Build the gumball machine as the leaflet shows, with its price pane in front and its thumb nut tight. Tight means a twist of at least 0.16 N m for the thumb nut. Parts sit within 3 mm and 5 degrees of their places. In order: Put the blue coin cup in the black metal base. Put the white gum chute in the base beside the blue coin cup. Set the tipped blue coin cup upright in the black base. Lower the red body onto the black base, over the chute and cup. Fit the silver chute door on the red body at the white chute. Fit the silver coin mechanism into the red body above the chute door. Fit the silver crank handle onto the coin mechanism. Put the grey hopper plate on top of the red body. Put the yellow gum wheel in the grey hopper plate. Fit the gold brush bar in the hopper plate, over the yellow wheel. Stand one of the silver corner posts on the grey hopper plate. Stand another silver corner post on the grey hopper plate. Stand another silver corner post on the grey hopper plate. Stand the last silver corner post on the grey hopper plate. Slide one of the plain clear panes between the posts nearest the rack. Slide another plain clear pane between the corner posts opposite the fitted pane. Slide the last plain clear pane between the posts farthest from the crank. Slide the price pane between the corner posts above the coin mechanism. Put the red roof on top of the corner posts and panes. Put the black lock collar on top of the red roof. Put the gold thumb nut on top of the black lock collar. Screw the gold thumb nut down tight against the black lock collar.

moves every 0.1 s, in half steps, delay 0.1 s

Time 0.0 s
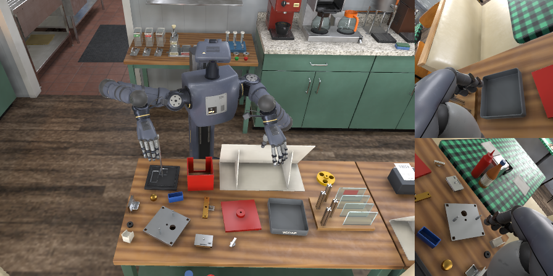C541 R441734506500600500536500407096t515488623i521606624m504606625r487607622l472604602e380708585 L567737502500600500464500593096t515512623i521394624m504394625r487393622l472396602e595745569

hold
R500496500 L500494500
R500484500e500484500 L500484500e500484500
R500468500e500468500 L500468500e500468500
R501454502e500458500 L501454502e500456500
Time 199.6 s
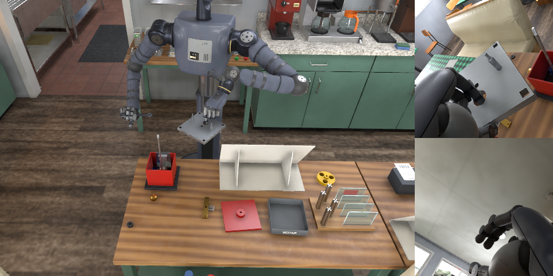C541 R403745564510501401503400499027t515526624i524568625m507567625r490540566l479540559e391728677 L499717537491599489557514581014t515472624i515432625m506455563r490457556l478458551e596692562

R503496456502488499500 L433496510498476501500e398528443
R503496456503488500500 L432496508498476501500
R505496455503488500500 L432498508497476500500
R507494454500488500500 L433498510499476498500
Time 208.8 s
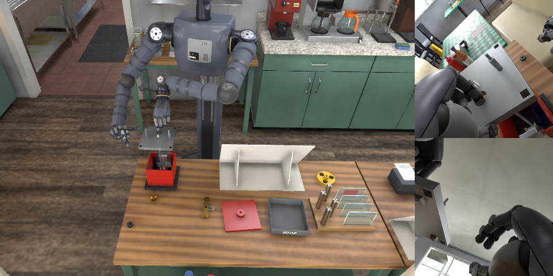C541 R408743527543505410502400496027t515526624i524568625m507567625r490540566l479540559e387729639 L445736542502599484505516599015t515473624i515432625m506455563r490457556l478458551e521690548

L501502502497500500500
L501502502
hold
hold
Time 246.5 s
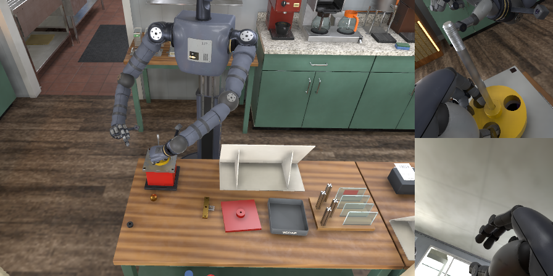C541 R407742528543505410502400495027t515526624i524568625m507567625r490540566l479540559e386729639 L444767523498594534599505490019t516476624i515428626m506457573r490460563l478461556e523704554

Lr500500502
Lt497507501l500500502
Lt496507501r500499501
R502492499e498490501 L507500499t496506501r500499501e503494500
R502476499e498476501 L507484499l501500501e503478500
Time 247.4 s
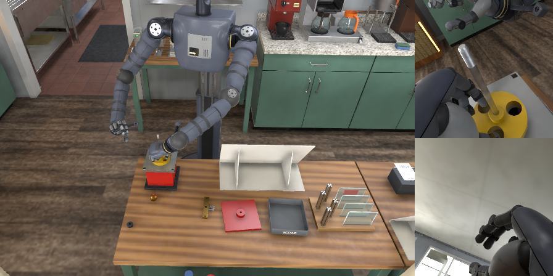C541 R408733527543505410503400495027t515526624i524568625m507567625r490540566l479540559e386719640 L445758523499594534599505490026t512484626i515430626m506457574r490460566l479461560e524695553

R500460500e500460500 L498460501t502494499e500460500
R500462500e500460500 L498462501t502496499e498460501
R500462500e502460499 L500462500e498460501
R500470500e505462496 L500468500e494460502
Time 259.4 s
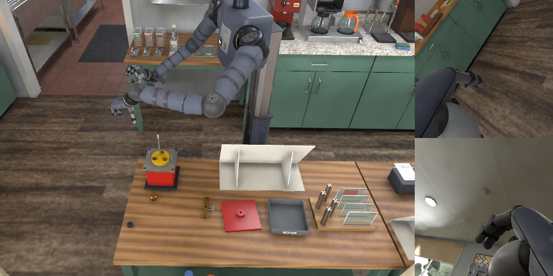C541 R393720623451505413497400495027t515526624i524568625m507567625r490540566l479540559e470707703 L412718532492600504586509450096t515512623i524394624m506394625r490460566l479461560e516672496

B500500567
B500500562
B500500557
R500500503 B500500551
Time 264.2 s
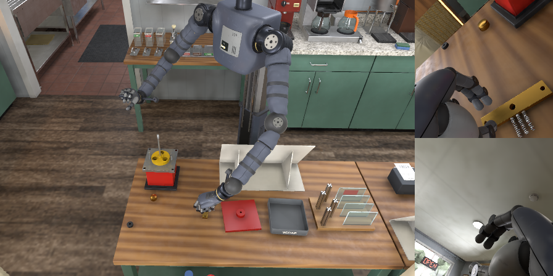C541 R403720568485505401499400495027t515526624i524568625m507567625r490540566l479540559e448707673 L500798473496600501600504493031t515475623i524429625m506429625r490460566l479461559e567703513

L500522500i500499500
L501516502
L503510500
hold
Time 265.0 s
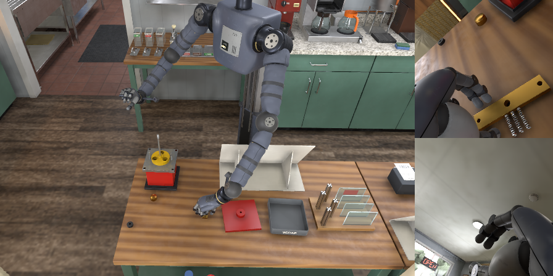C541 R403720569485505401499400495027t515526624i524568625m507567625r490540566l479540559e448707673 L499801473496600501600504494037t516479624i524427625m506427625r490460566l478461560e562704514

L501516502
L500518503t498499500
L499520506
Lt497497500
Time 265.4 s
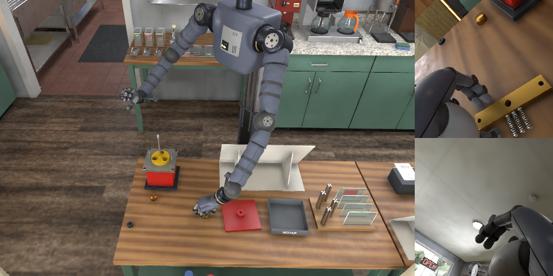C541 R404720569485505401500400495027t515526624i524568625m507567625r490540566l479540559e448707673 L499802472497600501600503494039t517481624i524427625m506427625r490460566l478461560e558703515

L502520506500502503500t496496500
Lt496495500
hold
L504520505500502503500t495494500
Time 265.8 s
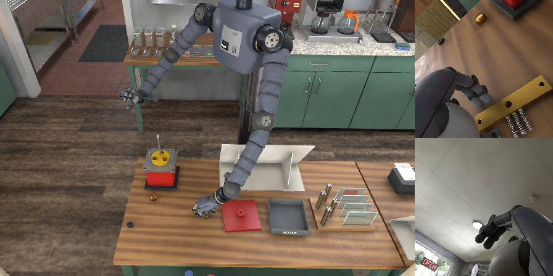C541 R404720569485505401500400495027t515526624i524568625m507567625r490540566l479540559e448707673 L499802472497600501600503494040t517482624i524427625m506427625r490460566l478461560e557703515

L502516506499502496500t495493500
L501514507497500490500
L501512504498500494500t495493499
Lt498495499m500499501
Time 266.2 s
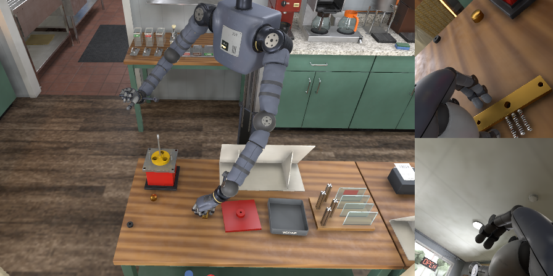C541 R403720569485505401499400495027t515526624i524568625m507567625r490540566l479540559e448707673 L498802473503600500600497493033t513477624i524430624m506429624r490460566l478461560e560703513

Li500497501m500498501
Lt502502500
L507512502t503497501i500501501m500503501
Lt503497501i500503501m500504501
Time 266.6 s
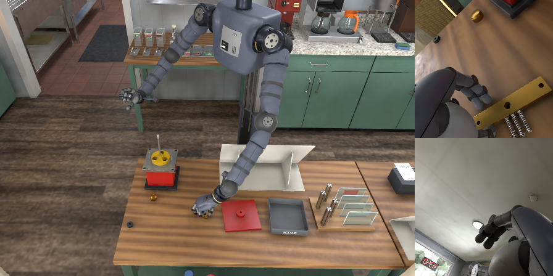C541 R403720569485505401499400495027t515526624i524568625m507567625r490540566l479540559e448707673 L498802473502600500600498493032t512475624i524429625m506428625r490460566l478461560e560703514

hold
Lt502494500i500505500m500505500
L507514502t501494500i500506500m500505500
Lt501494500m500505500
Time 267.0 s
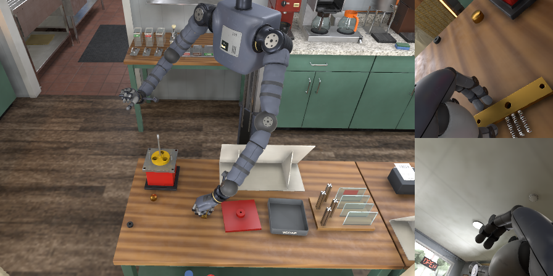C541 R403720569485505401499400495027t515526624i524568625m507567625r490540566l479540559e448707673 L498802473501600500600499493025t514472625i524431626m506433625r490460566l478461560e560703514

Lt500499500i500506500m500501500
Li500508499
hold
L511514504i500508499
L511510504i499505499
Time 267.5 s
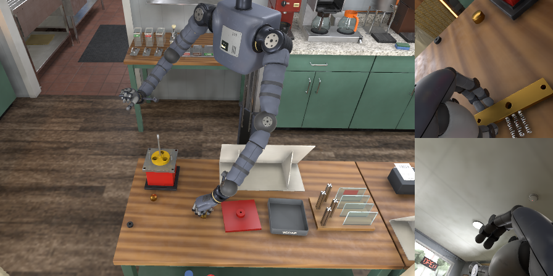C541 R403720569485505401499400495027t515526624i524568625m507567625r490540566l479540559e448707673 L497802473501600500600499493022t514472625i524436626m506434626r490460566l478461560e560703514

L511504504t502486496i499506498m500506498r500500499l501500499
L510500502t503475492i498511496m500511496r500500497l501500497
L507492502t504468487i497515495m499514494e518490488
L503486500r500500497
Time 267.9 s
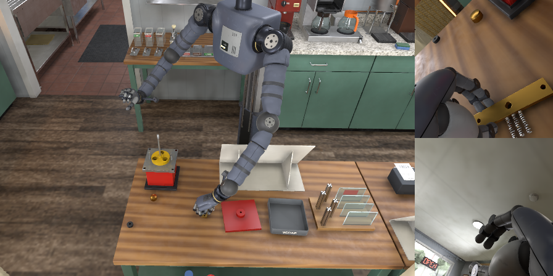C541 R403720568485505401499400495027t515526624i524568625m507567625r490540566l479540559e448707673 L499801473503600500600497493019t515470625i524436626m507435625r490460564l479461558e564702512

L502482499t503471488r500500497l501499497
L500480500i498517494
L500476500t503472489r500500497
L498472501r500499497l500500498
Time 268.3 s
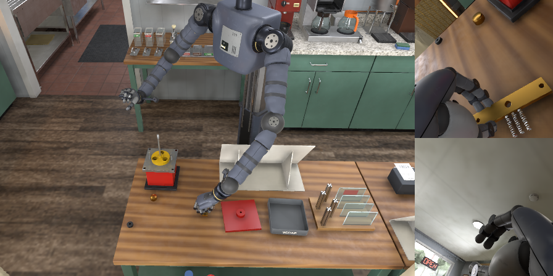C541 R403720568485505401499400495027t515526624i524568625m507567625r490540566l479540559e448707673 L499797473503600500600497493018t515469624i524436626m506435625r490460561l479460555e569700510

L501470502
L501468502r500499498l500500498
L501470502
L500482500r500499498l500499499
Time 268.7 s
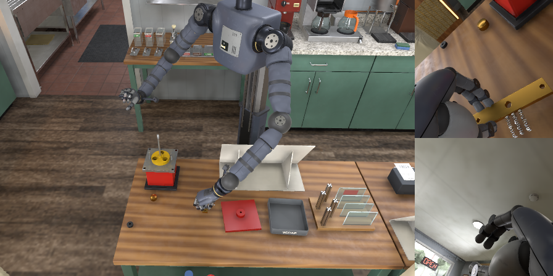C541 R403720568485505401499400495027t515526624i524568625m507567625r490540566l479540559e448707673 L499791473503600499600497493018t515469624i524436626m506435625r490459558l479460553e575696506

hold
hold
Lr499499499l500499499
hold
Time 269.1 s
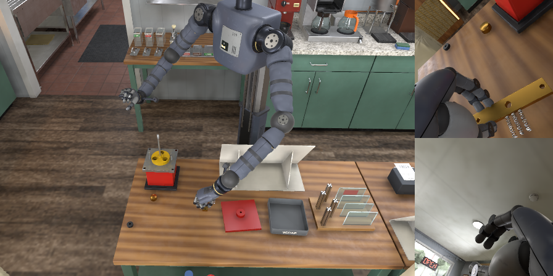C541 R403720568485505401499400495027t515526624i524568625m507567625r490540566l479540559e448707673 L499789473503600500600497493018t515469624i524436626m506435625r490458556l478459551e575696506

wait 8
L500498500
Lt502472489r500499500
hold
hold
hold
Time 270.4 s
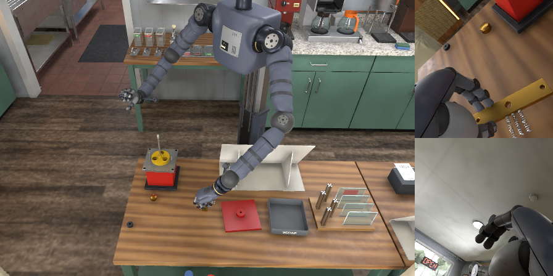C541 R403720568485505401499400495027t515526624i524568625m507567625r490540566l479540559e448707673 L499789473503600500600497493018t514469624i524436626m506435625r490457556l478458551e575696506

R501504492503498500500 L498486501500498500500
R501508482508496501500 L494472502500496500500
R503512469512494503500 L491456502500496500500
R506514462515490503500 L488444502501494502500
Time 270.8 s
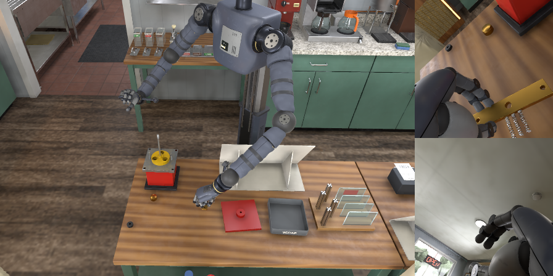C541 R403722566487509401500400490027t515526624i524568625m507567625r490540566l479540559e447706671 L498785474503600500600497495018t514469624i524436626m506435625r490457556l478458551e578693504

R504516461515490503500 L486438501501492502500
R504520463517490502500 L484442505500494500500e517462476
R507520464517490502500 L482442507500494500500
R505520465517490502500 L485442507501492502500
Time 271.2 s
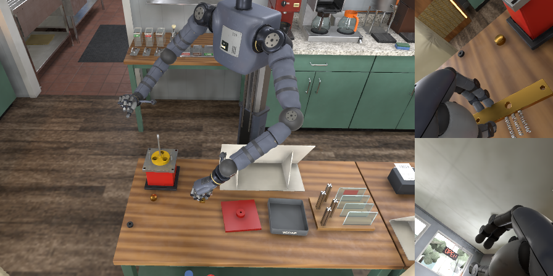C541 R405726557494521402503402479027t515526624i524568625m507567625r490540566l479540559e443704665 L495772474502600499600498500018t514469624i524436626m506435625r490457556l478458551e582685499

R505520465517490502500 L483442508501488502500
R507520467518490503500 L483442511503484500500
R508522465518490503500 L480444513503482500500
R509522467517490502500 L480446516501480502500
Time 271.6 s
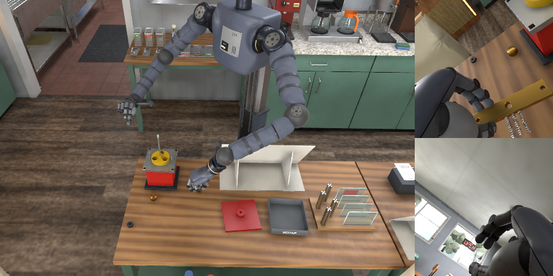C541 R406732549501534406508406467027t515526624i524568625m507567625r490540566l479540559e439702658 L491759476502600501599498510018t514469624i524436626m506435625r490457556l478458551e585680496

R511522468515492503500 L478448518501480502500
R512524470515492503500 L475448520504480502500
R516526469515490503500 L473448524504480502500
R516526469515492503500 L473448524501480502500
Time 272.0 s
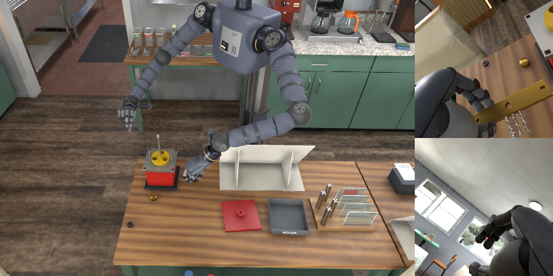C541 R409737542507544411512411456027t515526624i524568625m507567625r490540566l479540559e437700651 L486748480500600502597500525018t514469624i524436626m506435625r490457556l478458551e585678495

R515526470514492502500 L472450525501478502500
R513528472514492502500 L472452525503476500500
R513528472515492503500 L471458528503476500500
R514528473515492503500 L473464530501476502500
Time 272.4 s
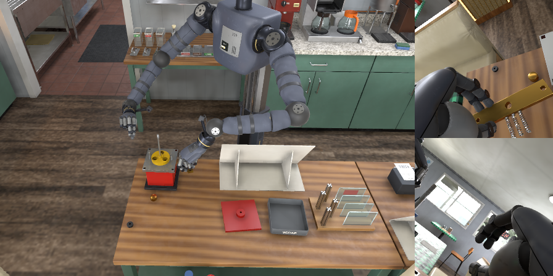C541 R413744536512554417516416448027t515526624i524568625m507567625r490540566l479540559e437699642 L480737486499600503591500541018t514469624i524436626m506435625r490457556l478458551e582679495

R511524478511494501500 L474468531501474502500
R509518485508496501500 L475470533501474502500e467508501
L475470533501474502500
R500502500 L475472533501474502500
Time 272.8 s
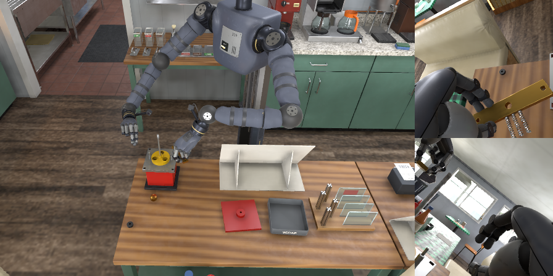C541 R415749531515561422520421442027t515526624i524568625m507567625r490540566l479540559e438698637 L474730493496600504581501559018t514469624i524436626m506435625r490457556l478458551e575681496

L475472536498474501500
L473476534498474501500
L475482533501474502500
L478486533501474502500
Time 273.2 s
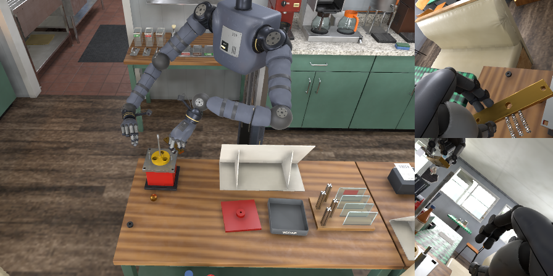C541 R415749532515561422520421442027t515526624i524568625m507567625r490540566l479540559e438698637 L468725500494600503567502574018t514469624i524436626m506435625r490457556l478458551e565685498

L478490533501474502500
L479494535501474502500
L481496533500474500500
L481498531500474500500
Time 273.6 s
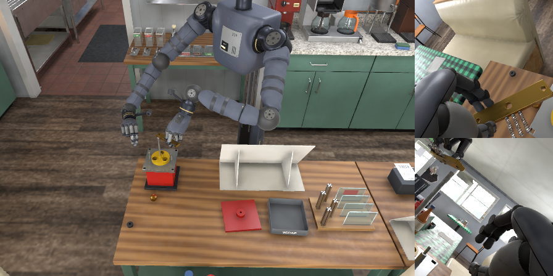C541 R415749531515561422520421442027t515526624i524568625m507567625r490540566l479540559e438698637 L464723508492600502551502586018t514469624i524436626m506435625r490457556l478458551e554689503

L481498531500474500500
L482498532498474501500
L482500532498474501500e452506526
L482502532500474500500
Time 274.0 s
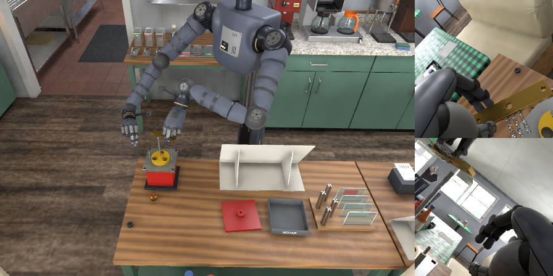C541 R415749532515561422520421442027t515526624i524568625m507567625r490540566l479540559e438698637 L459723515492600500533503595018t514469624i524436626m506435625r490457556l478458551e544692509

L484504531500474500500
L486508534500474500500
L486508534498474501500
L488508533498476501500e461506531
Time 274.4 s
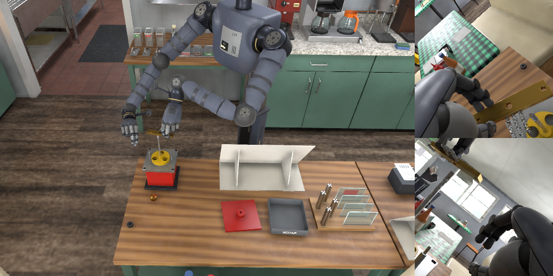C541 R415749532515561422520421442027t515526624i524568625m507567625r490540566l479540559e438698637 L456724522491600498513503599018t514469624i524436626m506435625r490457556l478458551e534694517

L488508527500482500500e465484510
L491506518500486500500e471464490
L497502505500492500500
R502500499
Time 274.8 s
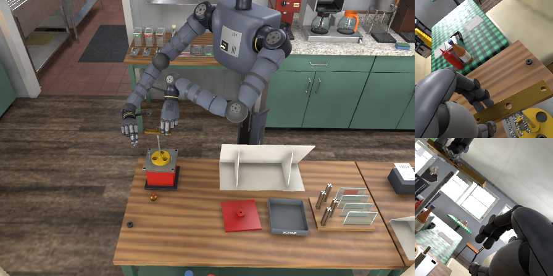C541 R415749532515561422520421442027t515526624i524568625m507567625r490540566l479540559e438698637 L453726527492600496499504600018t514469624i524436626m506435625r490457556l478458551e528690517

hold
hold
L500502500
L498504501501498502500
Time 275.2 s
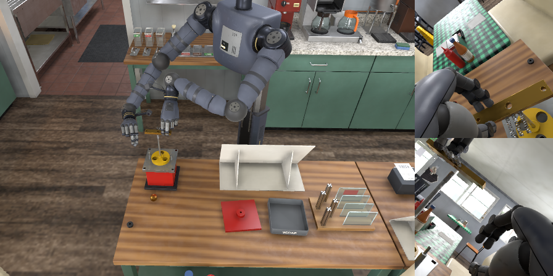C541 R415749531515561422520421442027t515526624i524568625m507567625r490540566l479540559e438698637 L454726527492600497499503600018t514469624i524436626m506435625r490457556l478458551e528690517

L497506500
L499506498503498500500
L500506500
L498504501503498500500
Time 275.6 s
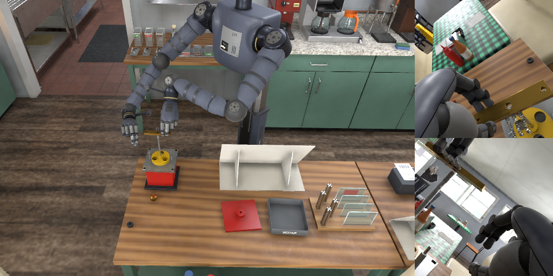C541 R415749531515561422520421442027t515526624i524568625m507567625r490540566l479540559e438698637 L453727526491600498498502600018t514469624i524436626m506435625r490457556l478458551e528691518

hold
L500500500500500500500t504473490m500514494e499494496
hold
hold
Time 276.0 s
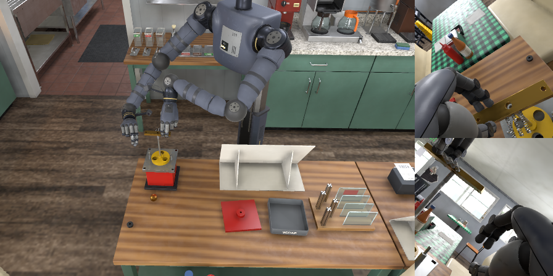C541 R415749532515561422520421442027t515526624i524568625m507567625r490540566l479540559e438698637 L453728527492600499497501600018t514469624i524437626m506435625r490457556l478458551e528690517

L500502500
L499504498
L500506500t503480491i499509497m499508497
L500508500t503487494
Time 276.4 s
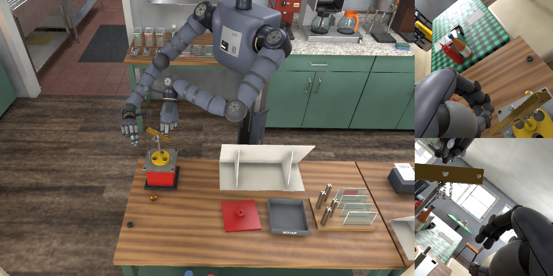C541 R415749532515561422520421442027t515526624i524568625m507567625r490540566l479540559e438698637 L453728526491600499497501600000t515453620i523446623m506446621r490457556l478458551e528691518

L500508500t500511504i501496502m500496504r500503510l501503509
L500506500t500508505i500499502m501498504
Lt500506504i500500502m501499503
Lt500500502i500503501m500503501
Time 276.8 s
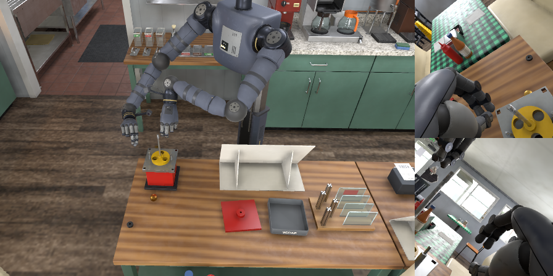C541 R415749532515561422520421442027t515526624i524568625m507567625r490540566l479540559e438698637 L453730526491600499497501600002t515460624i524444625m506443625r490460565l479461559e528691518

Lt500497500i500505500m500505500
Li500505500m500505500
Lt500494498i499503499m500502499
Lt501484494i498508497m499506497r500499498l500499498
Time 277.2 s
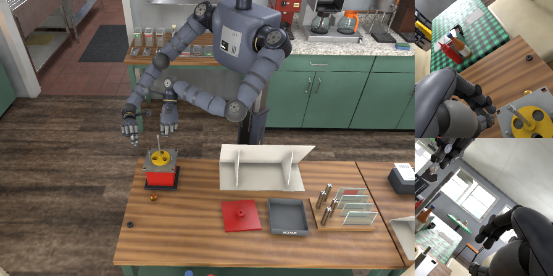C541 R415749532515561422520421442027t515526624i524568625m507567625r490540566l479540559e438698637 L453730526491600499497501600000t515458624i524448626m506448625r490460566l479461560e528691518

Lt503473488i497512494m499511493r500500497l501500497
Lt504473487i497514494m499512493l501500497
Lr500500497l501500497
Lt503476488i496512494r500500497
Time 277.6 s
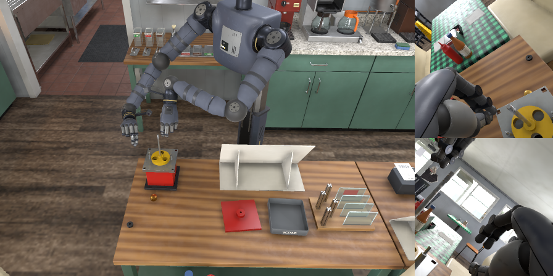C541 R415749532515561422520421442027t515526624i524568625m507567625r490540566l479540559e438698637 L453730526491600499497501600000t515453623i525449625m506449624r490460563l480461557e528691518

Ll500500497
Lr500500497l500500498
Ll500500498
Ll500500498
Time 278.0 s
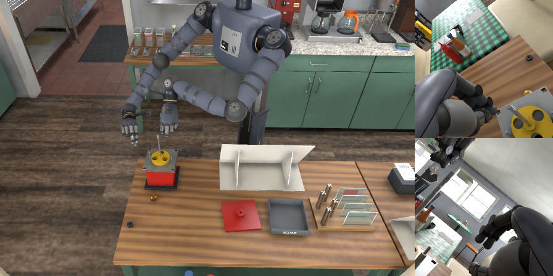C541 R415749532515561422520421442027t515526624i524568625m507567625r490540566l479540559e438698637 L453730526491600499497501600000t515451622i525449625m506449624r490460560l479461554e528691518

L505496506502504499500t502486493i497507497m500506496l500500499
L510490512504512499500t501506500i500494500m501492500r500500502l500500503
L515482522506520501500t500522502i501480501m501484501r500499505l500501504
L517476530508528501500t500529502i499478500m500480501l500499505
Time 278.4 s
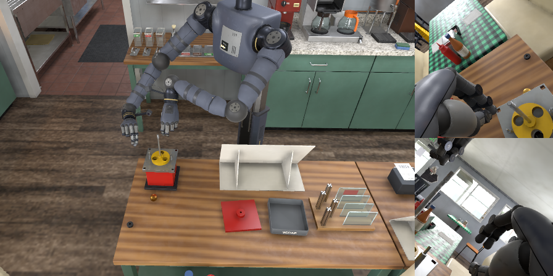C541 R415749532515561422520421442027t515526624i524568625m507567625r490540566l479540559e438698637 L454728528492600501503499600000t515453622i525446625m506445624r490460560l479461554e531691516

L515480534512532498500t499526502i499482500m500482501r500500504l500499504
L510490535510532497500i498491500r500500502l500499503
L508496535507530497500t500506500r500500502
L505500535507532497500l500501501e507492489
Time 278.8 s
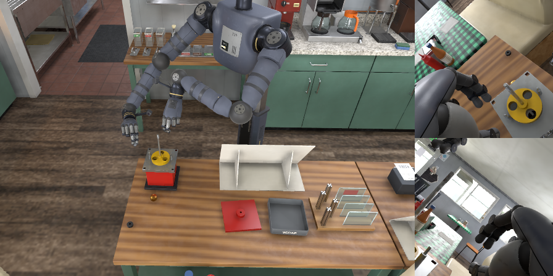C541 R415749532515561422520421442027t515526624i524568625m507567625r490540566l479540559e438698637 L457725536494599510526492596041t515481624i524425625m506425625r490460565l479460559e534691514

L505500535508532494500r500500501
L506500533508532494500
L506500533507532497500
L505500535507532497500
